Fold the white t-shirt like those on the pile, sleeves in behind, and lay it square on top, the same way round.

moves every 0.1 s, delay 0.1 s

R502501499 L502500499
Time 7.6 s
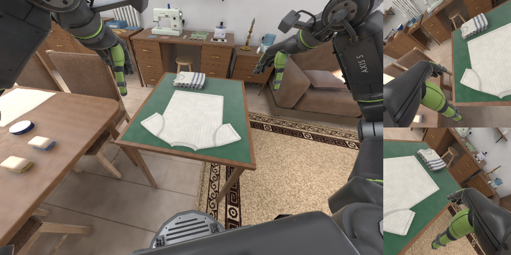C549 R566555348501600501484499599096t515488623i521606624m504606625r487607622l472604602e618558287 L456547330500600500516500401096t515512623i521394624m504394625r487393622l472396602e404539285 E489548

E491501
E468502
E436504
E403506
E378508
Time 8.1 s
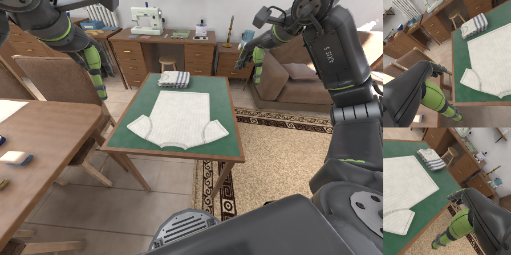C549 R545554357501600501468500595096t515488623i521606624m504606625r487607622l472604602e606558307 L439546322500600500532500405096t515512623i521394624m504394625r487393622l472396602e395538269 E480549

E363508
E362508
E375508
E401506
E436504
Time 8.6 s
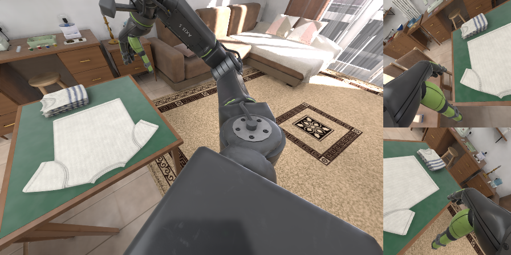C551 R447553356500600501414500552096t515488623i521606624m504606625r487607622l472604602e527557358 L390546261500600500586500449096t515512623i521394624m504394625r487393622l472396602e391538192 E439551

hold
hold
hold
hold
hold
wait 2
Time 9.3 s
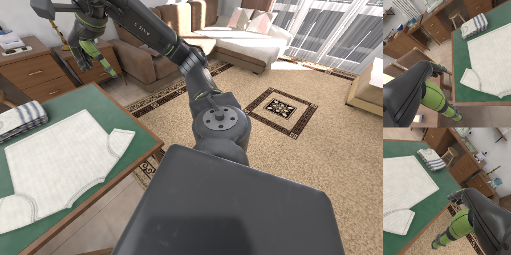C551 R426553347500600501407500537096t515488623i521606624m504606625r487607622l472604602e505557361 L385545243500600500593500464096t515512623i521394624m504394625r487393622l472396602e397537175 E430552

B498496503
B496489507
B495486509
B496491506
hold
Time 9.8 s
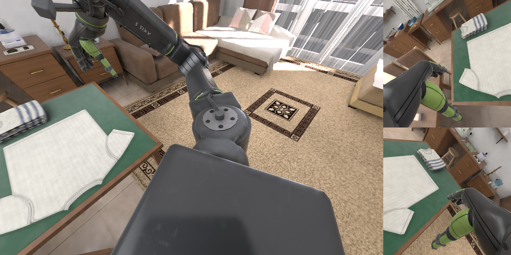C552 R426554346500600500407500537096t515488623i521606624m504606625r487607622l472604602e505557359 L386545243500600500593500464096t515512623i521394624m504394625r487393622l472396602e397537173 E430552

hold
B499498502
B499496503
B498495503
B498494504
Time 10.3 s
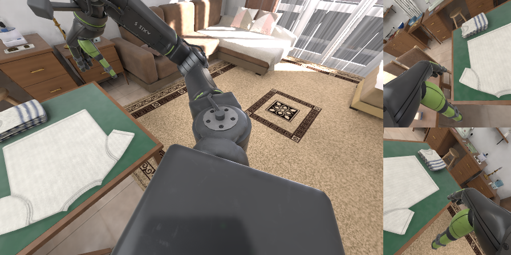C552 R427553345500600501407500537096t515488623i521606624m504606625r487607622l472604602e506557359 L386546241500600500593500464096t515512623i521394624m504394625r487393622l472396602e399538171 E430552

B497494504
B497494504
B498494504
B498494504
B497494503
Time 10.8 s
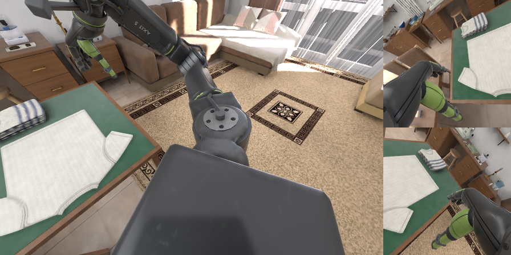C552 R427553343500600501407500537096t515488623i521606624m504606625r487607622l472604602e506556357 L387545239500600500593500464096t515512623i521394624m504394625r487393622l472396602e399538168 E430552

B497493504
B497492505
B497491506
B497491506
B496491506
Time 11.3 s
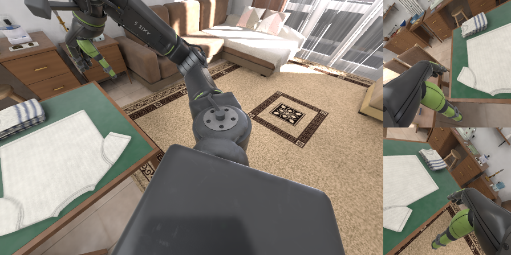C552 R427553343500600501407500537096t515488623i521606624m504606625r487607622l472604602e506556357 L387545239500600500593500464096t515512623i521394624m504394625r487393622l472396602e399538168 E430552

B496490506
B496490507
B496490507
B496490506
B496490506
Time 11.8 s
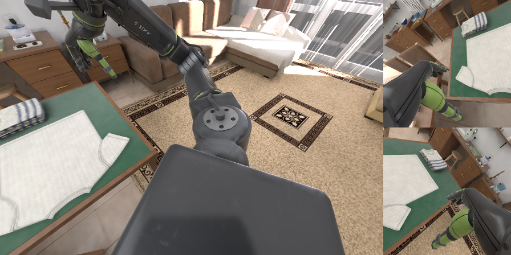C552 R427553343500600501407500537096t515488623i521606624m504606625r487607622l472604602e505556357 L387545239500600500593500464096t515512623i521394624m504394625r487393622l472396602e399538168 E430552

B496491506
B497491506
B497491506
B497492506
B497492505
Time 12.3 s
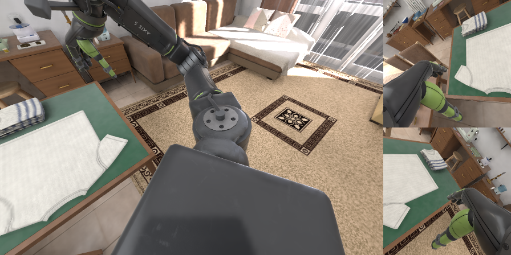C552 R427553343500600501407500537096t515488623i521606624m504606625r487607622l472604602e506556357 L387545239500600500593500464096t515512623i521394624m504394625r487393622l472396602e399538168 E430552

B497493505
B497493505
B497494504
B498495503
B498496503
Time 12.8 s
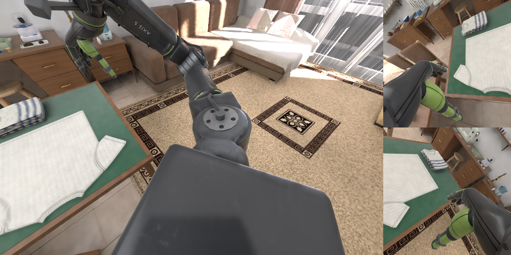C552 R427553343500600501407500537096t515488623i521606624m504606625r487607622l472604602e505556357 L387545239500600500593500464096t515512623i521394624m504394625r487393622l472396602e399538168 E430552

B499496502
B499497502
hold
B499499501
hold
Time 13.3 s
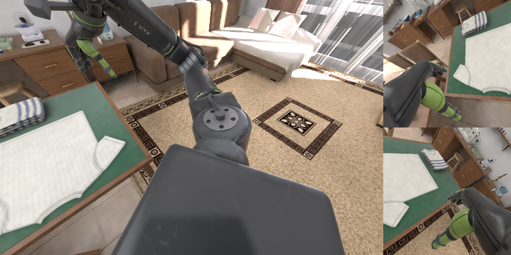C552 R427553343500600501407500537096t515488623i521606624m504606625r487607622l472604602e505556357 L386545239500600500593500464096t515512623i521394624m504394625r487393622l472396602e399538168 E430552

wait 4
R502501500
L502500500
hold
hold
hold
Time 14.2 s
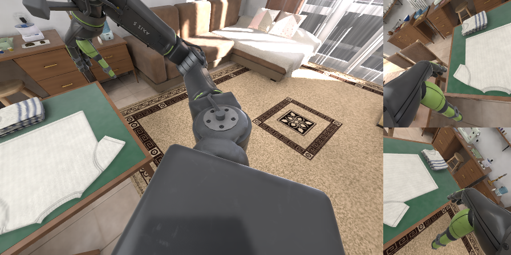C552 R427553343500600501407500537096t515488623i521606624m504606625r487607622l472604602e505556357 L386545239500600500593500464096t515512623i521394624m504394625r487393622l472396602e399538168 E430552

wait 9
E495498
E476490
E453479
E438473
E445476
hold
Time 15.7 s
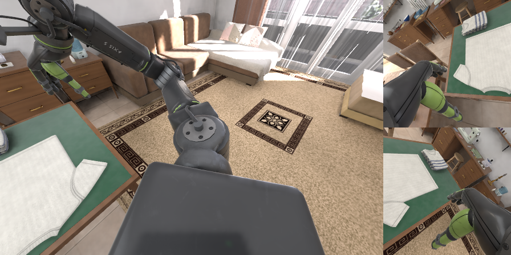C547 R406555326500600501402500518096t515488623i521606624m504606625r487607622l472604602e479559355 L386547216500600500598500482096t515512623i521394624m504394625r487393622l472396602e412540149 E419547

R502501501
hold
hold
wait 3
E505501
E523506
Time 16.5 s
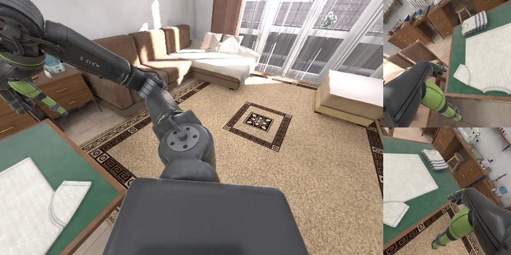C545 R398556318500600501401500510096t515488623i521606624m504606625r487607622l472604602e468560353 L387548207500600500600500490096t515512623i521394624m504394625r487393622l472396602e418541142 E414545

E551515
E583524
E612533
E635540
E650544
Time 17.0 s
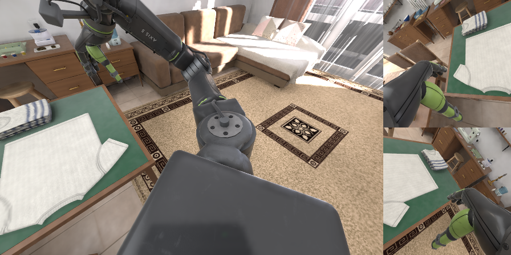C552 R440553349500600501411500546096t515488623i521606624m504606625r487607622l472604602e518557356 L388545250500600500589500454096t515512623i521394624m504394625r487393622l472396602e393538178 E436551

E655545
E650544
E636540
E613533
E582524
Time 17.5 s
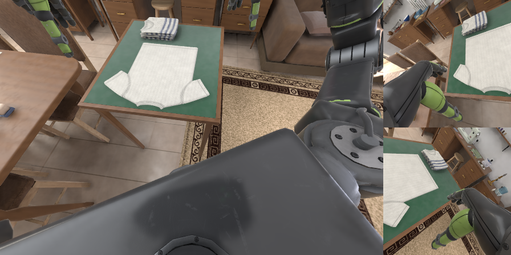C566 R547548357501600500472500596096t515488623i521606624m504606625r487607622l472604602e606551304 L440540325500600500529500404096t515512623i521394624m504394625r487393622l472396602e392532271 E482565

E548514
hold
hold
hold
hold
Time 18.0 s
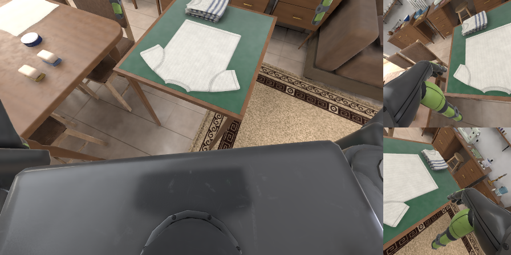C570 R574546344501600500494500600096t515488623i521606624m504606625r487607622l472604602e620549280 L463538337500600500507500400096t515512623i521394624m504394625r487393622l472396602e404531295 E495569

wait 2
R505505497499503500500
R510508495497507500500e498495503
R514511494496510500500e501492499
R515512493496511500500e502492498
R516514492495512500500e502494498
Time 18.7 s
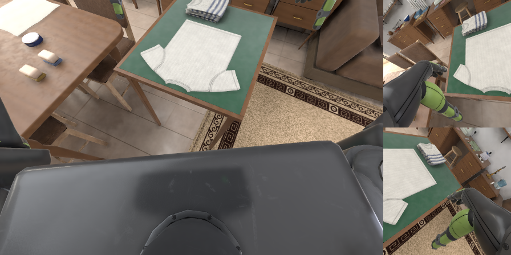C570 R578549342501600497503503600096t515488623i521606624m504606625r487607622l472604602e622548277 L463539337500600500507500400096t515512623i521394624m504394625r487393622l472396602e404531295 E495569

R518515491495513500500
R519516490495514499500
R520517490494514499500e500498501
R522516490493515500500e501495499
R523516489493516500500
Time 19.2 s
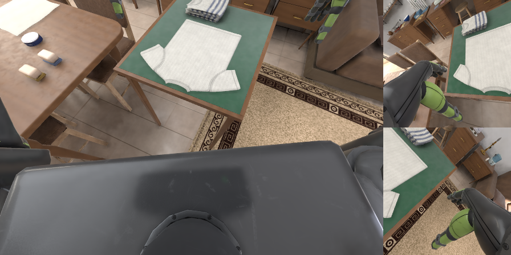C570 R586557337499599486528513595096t515488623i521606624m504606625r487607622l472604602e626546270 L463538337500600500507500400096t515512623i521394624m504394625r487393622l472396602e404531295 E495569

R523517489493516499500
R523518490493516499500
R523519490494516499500
R522518490494515499500
R521516490494514500500
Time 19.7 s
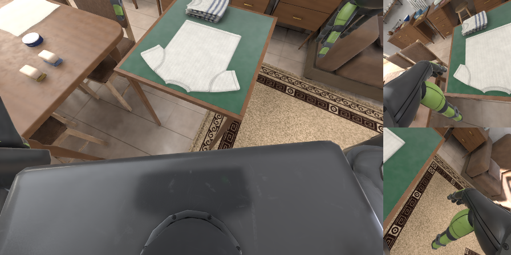C570 R598566331494597475555524580096t515488623i521606624m504606625r487607622l472604602e628547264 L463539337500600500507500400096t515512623i521394624m504394625r487393622l472396602e404531295 E495569

R519515491494514500500
R517514492495512499500e498498505 Le497503498
R515513493496511499500e499495504
R513510493497509500500e498497505
R511510493497508500500e498498506 Le497502498
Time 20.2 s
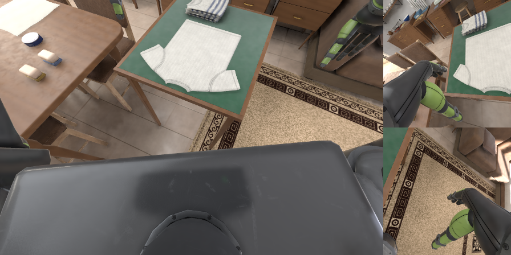C570 R607573326487594467573531561096t515488623i521606624m504606625r487607622l472604602e630546260 L463539337500600500507500400096t515512623i521394624m504394625r487393622l472396602e404531295 E495569

R507507495
hold
R501501499500500500500
hold
hold
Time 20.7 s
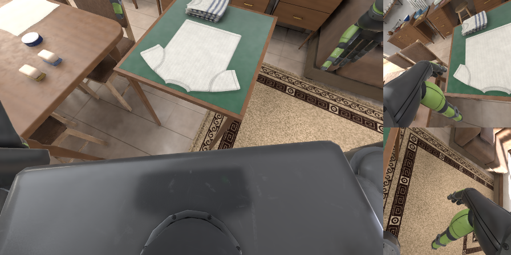C570 R610575325485593466577533554096t515488623i521606624m504606625r487607622l472604602e630545259 L463538337500600500507500400096t515512623i521394624m504394625r487393622l472396602e404531295 E495569

hold
R502502499
R502502498
R502502498
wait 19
B501502497
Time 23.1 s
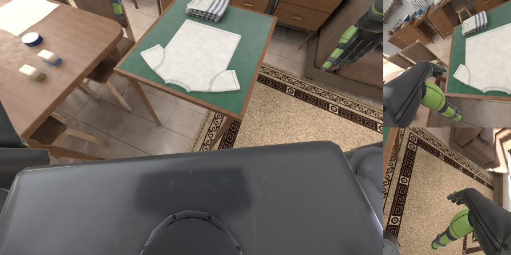C570 R610575325485593466577533554096t515488623i521606624m504606625r487607622l472604602e630545259 L463539337500600500507500400096t515512623i521394624m504394625r487393622l472396602e404531295 E495569

B505507489
B510515478
B516522466
B521529455
B526535446
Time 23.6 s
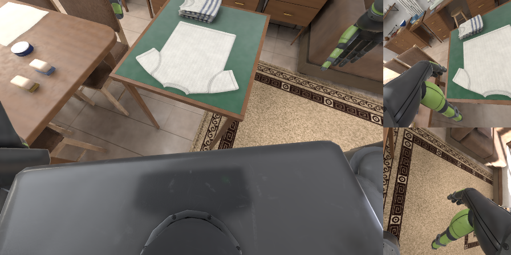C569 R610575325485593466577533554096t515488623i521606624m504606625r487607622l472604602e631545261 L463538337500600500507500400096t515512623i521394624m504394625r487393622l472396602e404531292 E495569

B529540438
B532543431
B535545427
B536547425
B536547424
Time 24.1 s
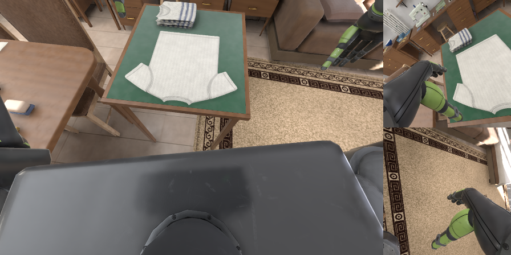C569 R612574327486593466578532554096t515488623i521606624m504606625r487607622l472604602e636545265 L465538339501600501507501400096t515512623i521394624m504394625r487393622l472396602e409530296 E495569

B536546424
B535544428
B531542433
B527538440
B523532449
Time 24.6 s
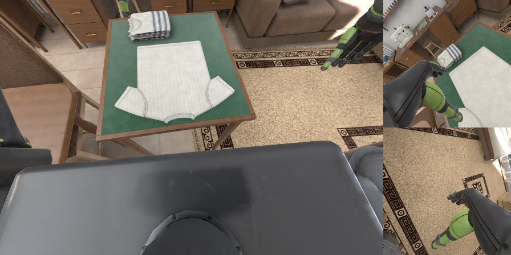C569 R613575327485593466578533554096t515488623i521606624m504606625r487607622l472604602e635545263 L466539339500600500507500400096t515512623i521394624m504394625r487393622l472396602e411530295 E495569

B519526459
B514520469
B509512480
R498500501
hold
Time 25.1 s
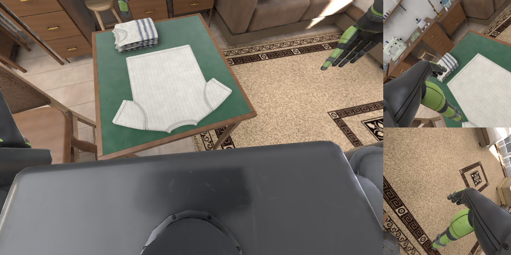C569 R612575328484593466577533554096t515488623i521606624m504606625r487607622l472604602e630545265 L465537340499600501506501400096t515512623i521394624m504394625r487393622l472396602e406530301 E495569

hold
hold
hold
hold
E494498
E475493
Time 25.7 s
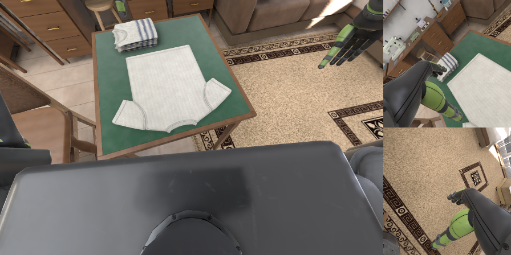C569 R610575329485593466578532554096t515488623i521606624m504606625r487607622l472604602e630545266 L463538341500600500507500400096t515512623i521394624m504394625r487393622l472396602e405531301 E495569

E446485
E414475
E385466
E363460
E349456
